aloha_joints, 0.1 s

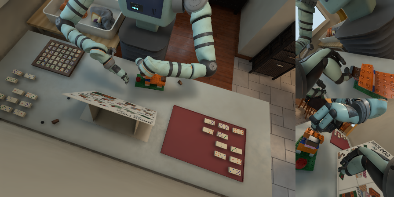R joints 44 43 -53 116 71 -53 18, 406 -2 873, 2 27 -96, 40 88 26, 8, tips 13 29 105, 17 49 106, 3 49 105. L joints 53 42 -52 113 130 -99 -17, 311 65 894, -17 8 -98, 54 84 -3, 4, tips 14 -27 91, 15 -52 92, 5 -36 62. Torso joints 248. Base. Camera 777 199 1597, -39 -6 -92, -30 95 6
[0.930, 0.738, -0.912, 1.976, 2.261, -1.733, -0.298, 0.06, 0.014, -0.027, 0.091, 0.015, -0.052, 0.092, 0.005, -0.036, 0.062, 0.771, 0.746, -0.917, 2.028, 1.245, -0.930, 0.322, 0.10, 0.013, 0.029, 0.105, 0.017, 0.049, 0.106, 0.003, 0.049, 0.105, 0.248, 0.000, 0.000, 0.000]

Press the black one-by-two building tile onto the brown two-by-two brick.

[0.964, 0.713, -0.940, 1.944, 2.318, -1.799, -0.377, 0.06, 0.014, -0.028, 0.090, 0.015, -0.052, 0.092, 0.005, -0.036, 0.062, 0.771, 0.746, -0.917, 2.028, 1.245, -0.930, 0.321, 0.10, 0.012, 0.028, 0.105, 0.017, 0.049, 0.106, 0.003, 0.049, 0.105, 0.248, 0.000, 0.000, 0.000]
